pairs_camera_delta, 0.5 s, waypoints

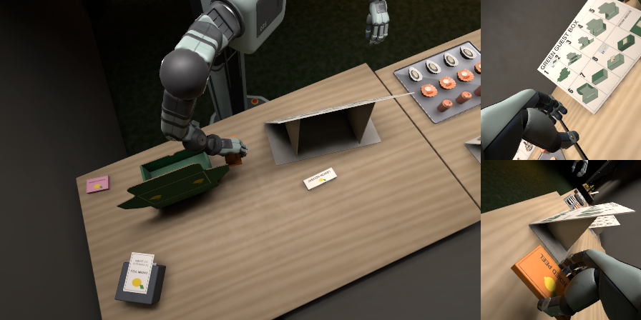R -28 -28 910, 6 36 93, 97 -24 3, 49, tips 13 6 105, 18 68 105, 4 68 105, -11 68 102. L 475 -444 952, 10 58 81, -11 -80 59, 31, tips 12 -18 104, 18 -61 105, 3 -61 105, -11 -61 102. Base. Camera 1732, -6 -36 -93

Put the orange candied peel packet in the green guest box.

R: position x=-100 y=+30 z=-5 rotation rx=-0.5 ry=-2.0 rz=-5.7 grip=-14 thumb thumb_x=+1 thumb_y=+23 thumb_z=-3 index index_x=+0 index_y=-13 index_z=-2 middle middle_x=-1 middle_y=-8 middle_z=-1 ring ring_x=+1 ring_y=-3 ring_z=-1 | L: position x=+0 y=+0 z=+1 thumb thumb_x=+0 thumb_y=+0 thumb_z=+0 index index_x=+0 index_y=+0 index_z=+0 middle middle_x=+0 middle_y=+0 middle_z=+0 ring ring_x=+0 ring_y=+0 ring_z=+0 | base forward=+0 left=+0 turn_left=+0.0
